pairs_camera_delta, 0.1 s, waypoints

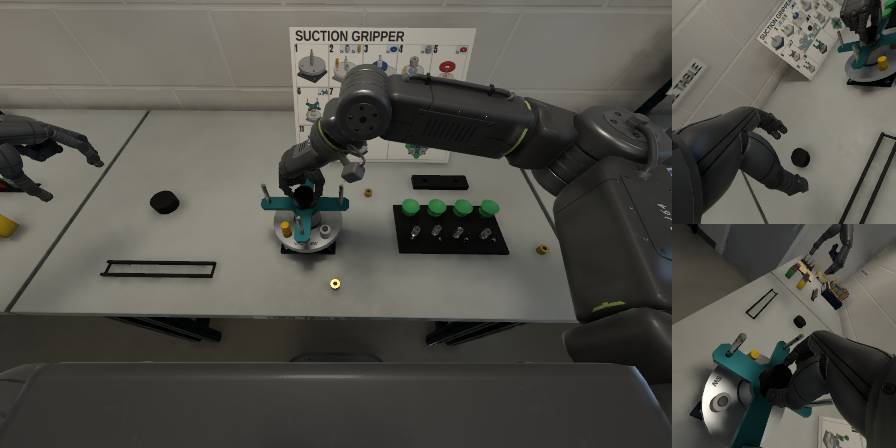R -61 -55 459, 0 54 84, -100 -7 5, 20, tips 12 16 104, 12 60 105, 6 38 53, -8 35 47, -18 35 42. L -398 -71 368, 0 54 84, -42 76 -49, 64, tips 12 -1 105, 20 -78 105, 5 -78 105, -9 -34 56, -18 -33 50. Base. Head 0 57. Camera 493, 0 -54 -84

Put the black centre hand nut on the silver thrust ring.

R: position x=+0 y=+0 z=+2 rotation rx=-0.1 ry=+11.0 rz=+17.0 grip=-15 thumb thumb_x=+1 thumb_y=+16 thumb_z=-3 index index_x=+3 index_y=-16 index_z=-4 middle middle_x=+0 middle_y=+0 middle_z=+0 ring ring_x=+0 ring_y=+1 ring_z=+0 little little_x=+0 little_y=+0 little_z=+0 | L: position x=+0 y=+0 z=+0 rotation rx=-0.2 ry=-0.3 rz=-0.4 grip=+1 thumb thumb_x=+0 thumb_y=+0 thumb_z=+0 index index_x=+0 index_y=+0 index_z=+0 middle middle_x=+1 middle_y=-1 middle_z=+0 ring ring_x=+0 ring_y=+0 ring_z=+0 little little_x=+0 little_y=+0 little_z=+0 | base forward=+0 left=+0 turn_left=+0.0 | head pan=-0.4 tilt=-0.2
